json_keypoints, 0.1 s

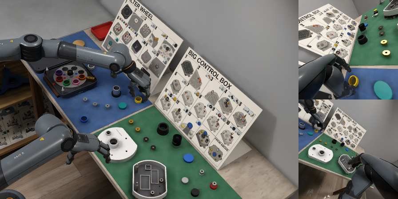R 465 -317 1073, 0 0 -100, 100 0 0, 96, tips 17 -13 122, 29 106 123, 6 107 125, -18 107 121. L 794 66 894, 0 0 -100, -81 58 0, 24, tips 16 -19 123, 26 -74 125, 6 -44 75, -13 -40 67. Base. Camera 291 -1117 2180, 30 64 -71, 93 -35 8
{"right": {"points": [465.0, -316.7, 1193.2, 406.9, -316.8, 1073.2, 522.9, -316.8, 1073.2], "thumb": [16.8, -12.6, 122.0], "index": [29.1, 106.0, 123.5], "middle": [5.6, 106.9, 124.6], "ring": [-18.0, 106.8, 121.1]}, "left": {"points": [794.6, 66.3, 1014.4, 776.4, 78.9, 894.5, 812.0, 53.4, 894.4], "thumb": [16.2, -18.8, 123.5], "index": [26.0, -74.2, 125.0], "middle": [5.6, -44.0, 75.1], "ring": [-13.1, -40.1, 66.7]}, "base": [0.0, 0.0, 0.000]}

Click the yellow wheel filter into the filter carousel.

{"right": {"points": [464.9, -317.2, 1193.1, 406.9, -317.2, 1073.1, 522.9, -317.1, 1073.0]}, "left": {"points": [794.9, 66.5, 1003.0, 776.9, 79.4, 883.1, 812.4, 53.9, 883.0], "thumb": [16.3, -19.0, 123.5], "index": [25.8, -73.7, 125.0], "middle": [5.6, -44.0, 75.2], "ring": [-13.1, -40.1, 66.2]}}
